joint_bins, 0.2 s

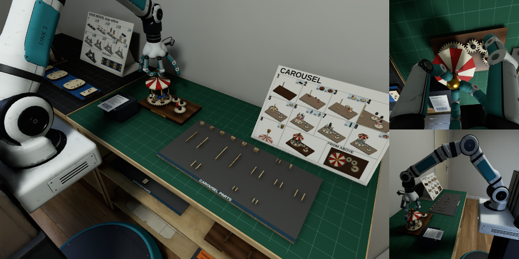R joints -13 34 90 0 57 164, 634 134 161, 0 0 -100, -87 -49 0, 21, tips 0 -19 132, 89 -29 145, 11 13 131, -9 17 132, -89 -29 145. Torso joints 684. Base. Camera -31 -570 644, 61 45 -65, 60 -80 1

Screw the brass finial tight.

128 128 128 128 128 128 38 128 125 129 128 128 128 130 130 128 128 132 129 128 128 128 128 128 128 128
